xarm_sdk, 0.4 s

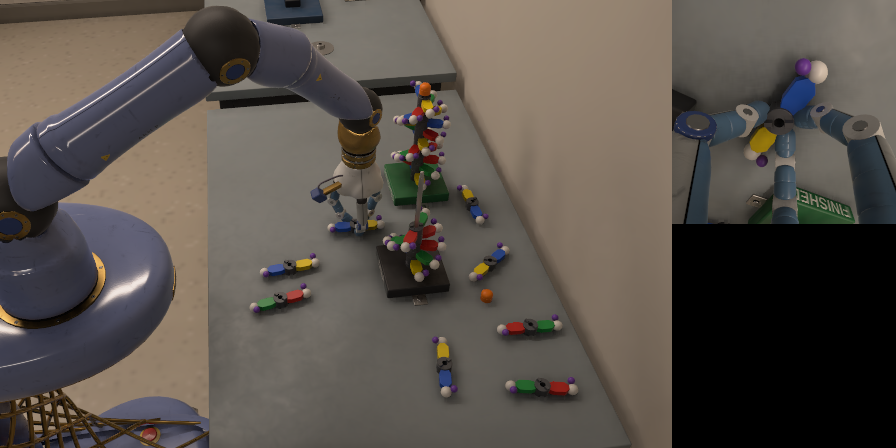R 556 198 797, 0 0 -100, 0 100 0, 17, tips 0 -22 146, 13 9 145, -9 7 144. Base. Camera 380 -711 1675, 11 72 -69, 99 -15 0
arm.set_servo_cartesian([555.5, 197.7, 797.3, -180.0, 0.1, 180.0])
arm.set_gripper_position(99)
arm.move_thumb(0.0, -21.5, 146.2)
arm.move_index(12.8, 8.9, 144.5)
arm.move_middle(-9.5, 6.8, 144.3)
base.move(0.0, 0.0, 0.0)

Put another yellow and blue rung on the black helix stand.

arm.set_servo_cartesian([556.8, 196.5, 810.5, -180.0, 0.1, 180.0])
arm.set_gripper_position(9)
arm.move_thumb(0.0, -14.2, 143.6)
arm.move_index(10.3, 4.8, 143.1)
arm.move_middle(-6.8, 2.0, 142.4)
base.move(0.0, 0.1, 0.0)
